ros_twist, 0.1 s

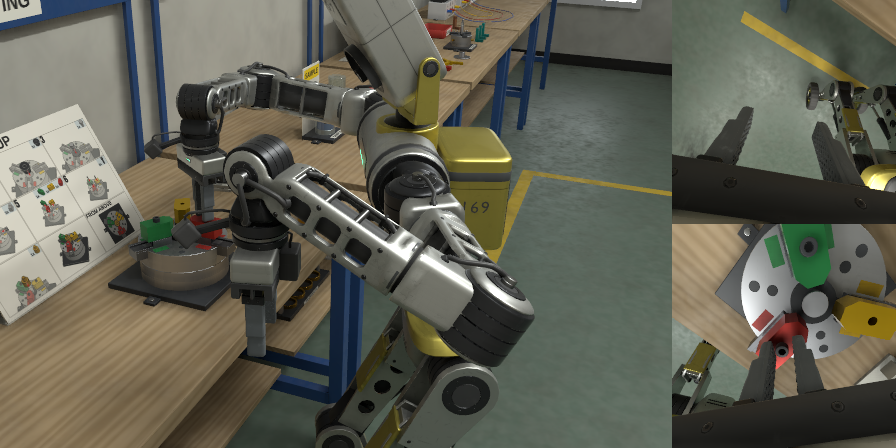R 395 -93 145, 0 0 -100, 54 -84 0, 19. L 260 420 222, 0 0 -100, -13 -99 0, 62. Base. Camera 210 1190 725, -4 -90 -43, -100 4 2

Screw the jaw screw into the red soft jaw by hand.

right_twist: {linear: {x: 0.001, y: 0.003, z: -0.006}, angular: {x: 0.01, y: 0.01, z: 0.46}}
right_gripper: {position: 0.000}
left_twist: {linear: {x: 0.000, y: 0.000, z: 0.000}, angular: {x: 0.00, y: 0.00, z: 0.00}}
left_gripper: {position: 0.062}
cmd_vel: {linear: {x: 0.000, y: 0.000}, angular: {z: 0.00}}
